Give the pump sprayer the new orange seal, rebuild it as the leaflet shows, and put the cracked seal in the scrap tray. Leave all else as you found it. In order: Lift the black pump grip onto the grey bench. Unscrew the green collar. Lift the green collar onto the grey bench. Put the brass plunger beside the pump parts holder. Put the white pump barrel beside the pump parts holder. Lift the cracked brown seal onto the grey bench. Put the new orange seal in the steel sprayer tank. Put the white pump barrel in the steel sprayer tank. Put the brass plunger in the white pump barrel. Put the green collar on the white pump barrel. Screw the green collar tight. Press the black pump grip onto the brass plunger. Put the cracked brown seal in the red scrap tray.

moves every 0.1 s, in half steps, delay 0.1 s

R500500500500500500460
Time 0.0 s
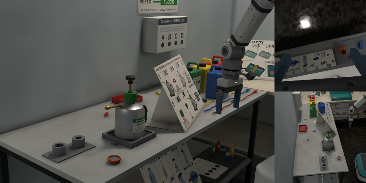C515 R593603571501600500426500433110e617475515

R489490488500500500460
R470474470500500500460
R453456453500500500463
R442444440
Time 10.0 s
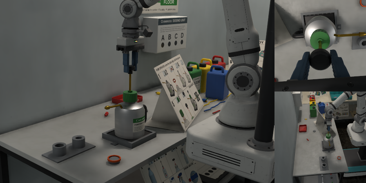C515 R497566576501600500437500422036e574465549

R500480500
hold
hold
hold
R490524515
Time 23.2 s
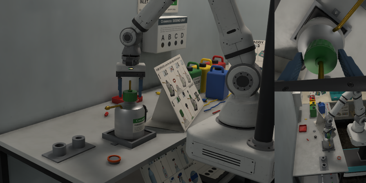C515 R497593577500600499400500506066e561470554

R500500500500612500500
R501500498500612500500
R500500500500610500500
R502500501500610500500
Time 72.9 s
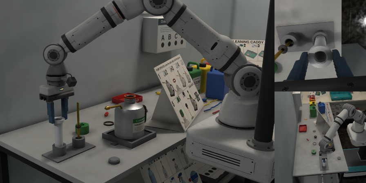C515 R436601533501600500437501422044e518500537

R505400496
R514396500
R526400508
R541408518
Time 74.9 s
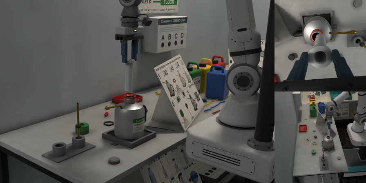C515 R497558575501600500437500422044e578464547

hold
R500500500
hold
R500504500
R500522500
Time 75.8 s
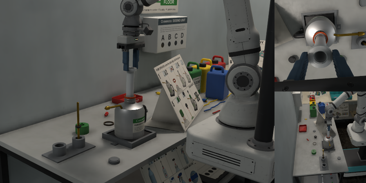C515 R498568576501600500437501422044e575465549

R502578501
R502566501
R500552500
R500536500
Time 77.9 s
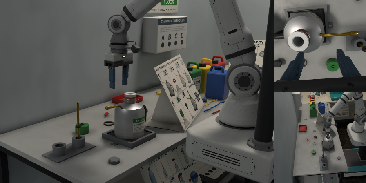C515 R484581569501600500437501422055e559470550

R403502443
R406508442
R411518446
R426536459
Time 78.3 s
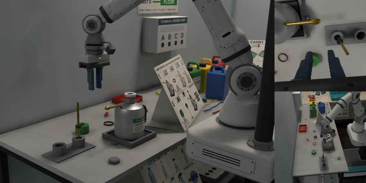C515 R463581557501600500437501422027e544478547

R447554475
R470568487
R490574493
R499562497
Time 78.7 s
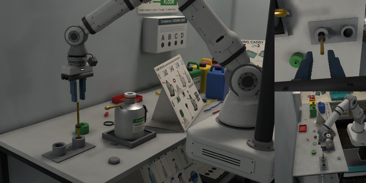C515 R451592551501600500437501422027e531487546

R500542500
R501522503
hold
hold
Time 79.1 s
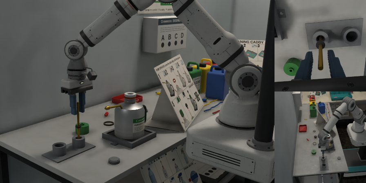C515 R450602551501600500437501422027e527490546

hold
R500500500500500500473
hold
hold
hold
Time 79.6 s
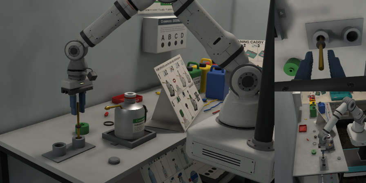C515 R450602551501600500437500422025e527490546

hold
hold
hold
hold
R501482498
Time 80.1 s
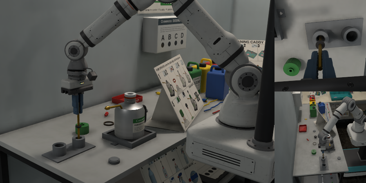C515 R450602551501600500437500422007e527490546

R501464498
R501452498
R500454500
R500462500
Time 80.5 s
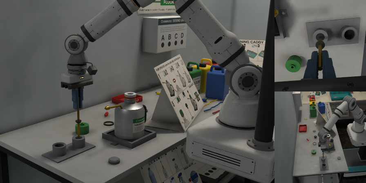C515 R450596551500600500437500422007e529488546

R498474499
R499488497
hold
hold
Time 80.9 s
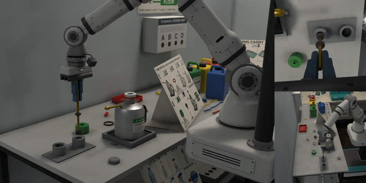C515 R450590550501600500437500422007e531486545

R510476510
R524452519
R538430526
R546422529
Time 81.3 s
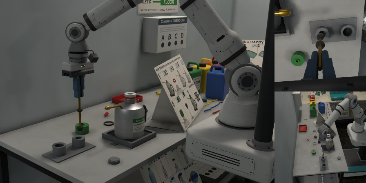C515 R453585552501600500437500422007e535483546

R552424534
R557430537
R561434538
R566438538
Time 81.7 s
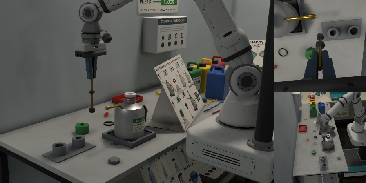C515 R464569559500600500437500422007e549475548

R569438541
R570440543
R572444540
R573450538
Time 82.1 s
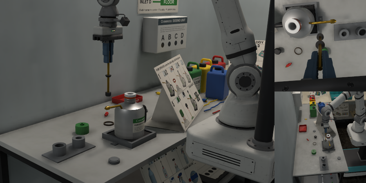C515 R478556568500600500437500422007e565468548

R573468536
R567488534
R546506525
R527514514
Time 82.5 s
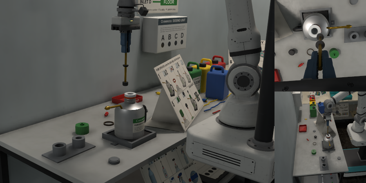C515 R494549576500600500437500422007e579464547

R511512505
hold
hold
hold
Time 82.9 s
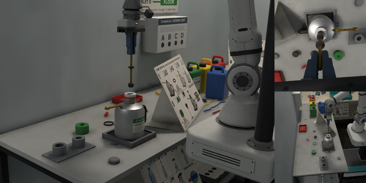C515 R498551577501600500437500422007e581464547

R498514499
R497530498
R497546498
R498556499
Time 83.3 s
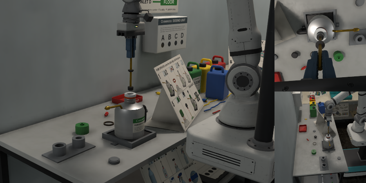C515 R497555577501600500437500422007e580464547

R499570497
R498582496
R498586499
R502578501
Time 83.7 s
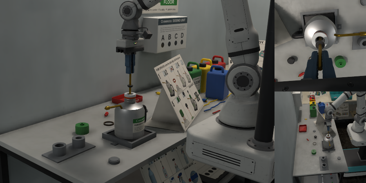C515 R497572577501600500437501422007e573466549

R503564502
R503550499
R501536498
R500524500
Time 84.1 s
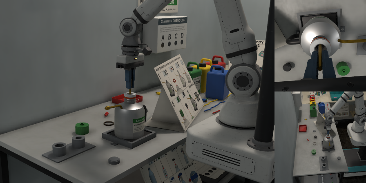C515 R497586577501600500437500422007e565468552

R500512500
hold
hold
R500500500500500500521
hold
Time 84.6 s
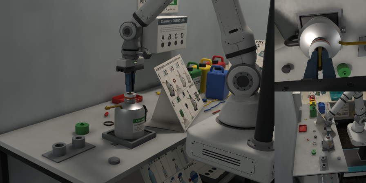C515 R497587577501600500437500422007e564469553

hold
R500498500
hold
hold
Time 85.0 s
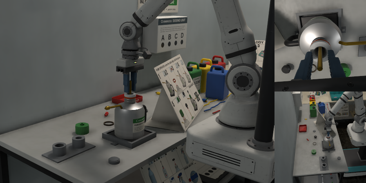C515 R497587577501600500437500422028e564469553

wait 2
R498470499
R497440501
R497426501
R491432503
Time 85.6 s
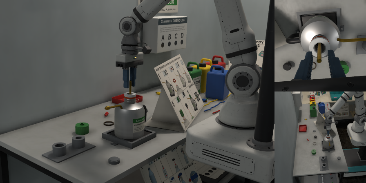C515 R497579577501600500437500422028e570467551

R468472507
R448518512500500500540
R431556518500500500540
R426572519500500500540
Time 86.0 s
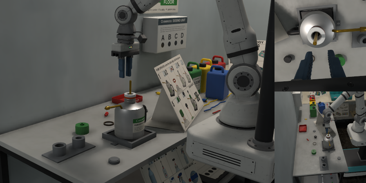C515 R490574578501600500437500423028e566468552

R424580518500500500540
R424584515499498502535
R424586515
R425586516
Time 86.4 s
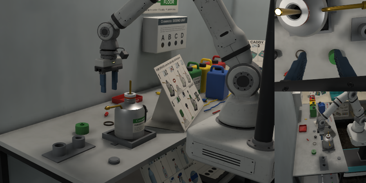C515 R474591582501600499437500422056e545478558

R427586518
R430584517
R435578513
R440568510
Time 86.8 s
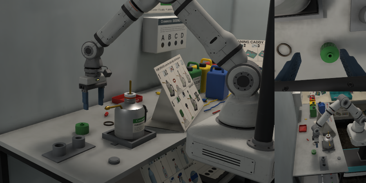C515 R459609586501600499437500422073e528493564

R454550507502500501500
R469534503
R486518500
hold
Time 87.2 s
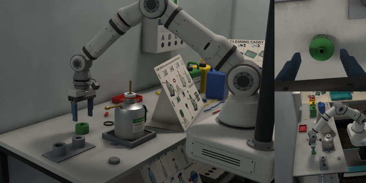C515 R448621588501600500437501422073e518505566

hold
R500498500
R500500500
R501508498
R502518497
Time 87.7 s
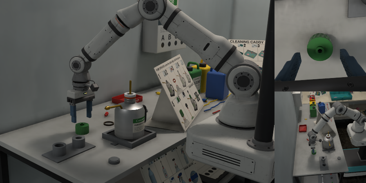C515 R448622588501600500437500422073e517505566

R504534498
R504544501
R503542502
R500534500
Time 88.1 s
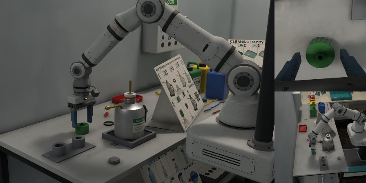C515 R448629588501600500437500422073e515509567

R498518499
hold
R500500500
R500500500500500500460
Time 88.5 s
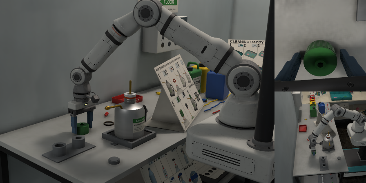C515 R448633588501600500437500422073e514512567

R500500500500500500460
R500498500500500500460
R500498500500500500460
R500500500500500500460
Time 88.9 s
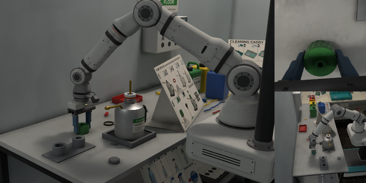C515 R448633588501600500437500422055e513512567

R501500498500500500490
R503498499500500500490
R500498500500500500490
R500500500
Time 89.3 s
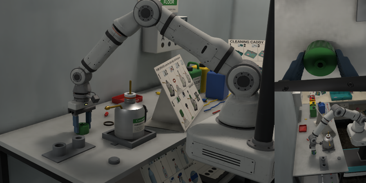C515 R448633588501600500437500422055e514511567

hold
hold
hold
hold
R499470502500492500500
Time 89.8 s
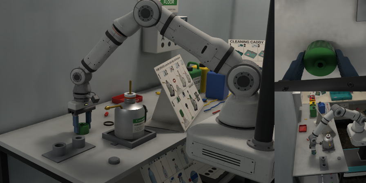C515 R448633588501600500437500422055e514512567

R499438502500478500500
R506410499500448500500
R512398496500420500500
R528394495500400500500
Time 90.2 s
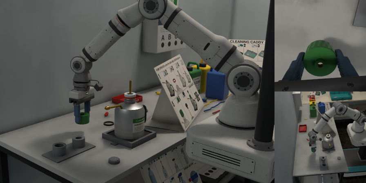C515 R449619587501600500462500408055e518505566

R546400493500392500500
R555406492500388500500
R558410487501386498500
R565418484501386498500
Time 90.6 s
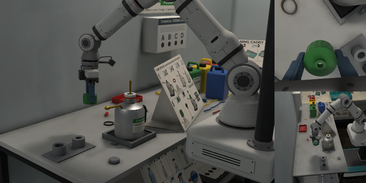C515 R459598586499600500541501409055e531489562

R573424482501388498500
R577428480501388498500
R578434479501386498500
R585438479498386499500
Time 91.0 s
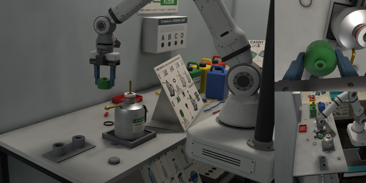C515 R475581582499600501596501470055e548476557

R590444482498388499500
R589456484501388498500
R578476486501390498500
R547508491500406500500
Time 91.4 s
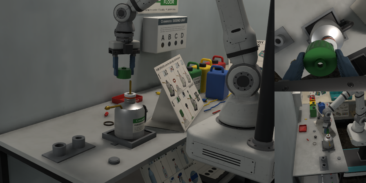C515 R493571578499600501585501552055e568467551

R517536497500428500500
R503546499499458497500
R501536498500484500500
R504520498500496500500
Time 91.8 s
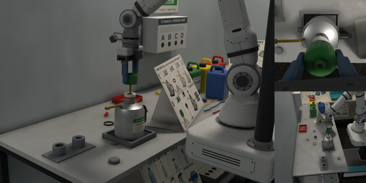C515 R497578577500600500554500584055e570467550

hold
hold
hold
R499502502
R498508503
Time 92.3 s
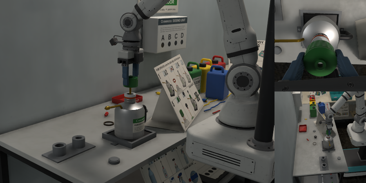C515 R498579577499600500553500585055e569467551

R498526503
R501542503
R502548501
R502546501
